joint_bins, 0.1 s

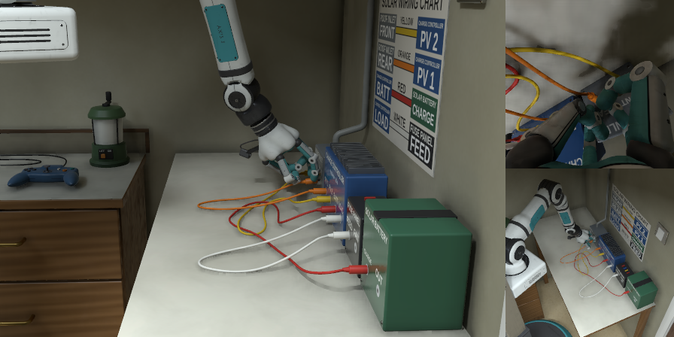R joints -13 71 91 58 -22 -27, 692 65 47, 54 -21 -82, 76 -30 58, 38, tips 0 28 100, 26 -8 108, 16 22 147, -16 21 146, -25 -8 109. Torso joints 880. Base. Camera -27 -1052 456, 45 85 -28, 89 -46 0

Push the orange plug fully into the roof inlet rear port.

125 130 128 136 125 128 62 128 128 128 128 128 128 128 128 128 128 128 128 128 128 128 128 128 128 128
